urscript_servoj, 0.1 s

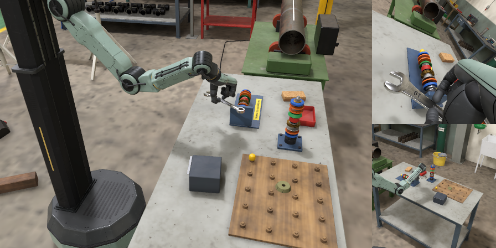R joints 12 40 80 36 -99 -54, 736 -7 143, 4 3 -100, 58 81 5, 5, tips 23 38 129, 24 71 131, 8 54 76, -13 52 68. Torso joints 672. Base. Camera 901 -1280 894, -21 80 -56, 97 24 -2
servoj([0.2092, 0.7002, 1.3926, 0.6314, -1.7278, -0.9460])
rq_move(243)
set_thumb([0.023, 0.038, 0.129])
set_index([0.024, 0.071, 0.131])
set_middle([0.008, 0.054, 0.076])
set_ring([-0.013, 0.052, 0.068])
set_torso([0.672])
set_base([0.000, 0.000, 0.0000])

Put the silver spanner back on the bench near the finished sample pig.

servoj([0.2666, 0.7389, 1.3029, 0.6976, -1.8112, -1.1243])
rq_move(255)
set_thumb([0.023, 0.044, 0.126])
set_index([0.026, 0.063, 0.126])
set_middle([0.008, 0.054, 0.075])
set_ring([-0.013, 0.051, 0.069])
